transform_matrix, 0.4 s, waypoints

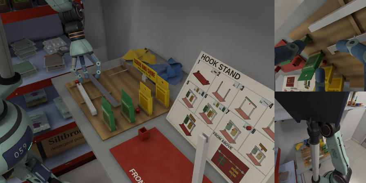R 212 296 155, 26 -30 -92, 40 90 -18, 56, tips 0 -36 147, 31 18 147, -31 18 147. Base. Camera 641 -471 672, -23 78 -58, 97 25 -4
matrix: -0.880 0.397 0.262 0.212 0.317 0.899 -0.302 0.296 -0.355 -0.183 -0.917 0.155; gripper: 0.056; thumb: 0.000 -0.036 0.147; index: 0.031 0.018 0.147; middle: -0.031 0.018 0.147
base: 0.000 0.000 0.000

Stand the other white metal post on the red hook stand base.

matrix: -0.651 0.747 0.140 0.150 0.728 0.665 -0.165 0.347 -0.216 -0.006 -0.976 0.107; index: 0.032 0.018 0.146
